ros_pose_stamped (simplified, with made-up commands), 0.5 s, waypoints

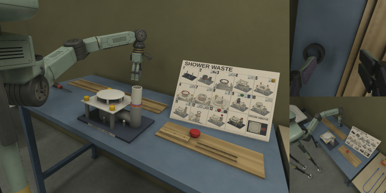R 843 -37 967, -1 0 -100, -97 -26 2, 74. Base. Camera -26 -599 1252, 81 46 -37, 52 -85 7
pose: {position: {x: 0.8433, y: -0.0375, z: 0.9668}, orientation: {x: 0.793, y: -0.609, z: -0.005, w: 0.006}}
gripper: {position: 0.0737}
base: {forward: 0.0000, left: 0.0000, turn_left: 0.000}

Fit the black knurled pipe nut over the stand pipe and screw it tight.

pose: {position: {x: 0.9015, y: -0.0009, z: 0.9047}, orientation: {x: 0.793, y: -0.609, z: -0.001, w: -0.001}}
base: {forward: 0.0000, left: -0.0001, turn_left: 0.000}
